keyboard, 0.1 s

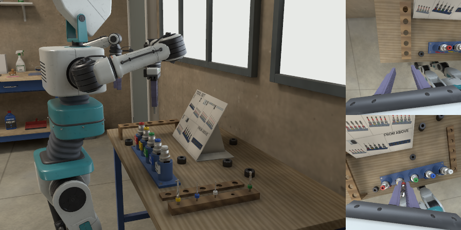R -86 313 1498, 0 100 -1, -6 -1 -100, 15. L -309 286 1832, 0 100 0, 43 0 -90, 54. Base. Camera 580, 0 24 97, 100 1 0

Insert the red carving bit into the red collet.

R> a14 r2 w20 x15
